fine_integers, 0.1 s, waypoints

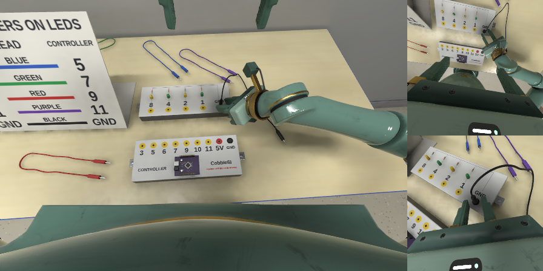R 471 -65 57, 50 50 -71, 71 -71 0, 28. L 412 -18 344, 0 0 -100, 0 -100 0, 110. Base. Head 0 66. Camera 182 0 473, 41 0 -91, 0 -100 0
47117,-6451,5743,-24548,-10107,-10179,2815,41226,-1759,34354,31416,11,-8,11000,0,0,0,-15,11507

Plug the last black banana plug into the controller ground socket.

45114,-8448,8743,-24561,-10105,-10183,2814,41173,-1755,34347,31416,7,-2,11000,18,-21,2,53,11470
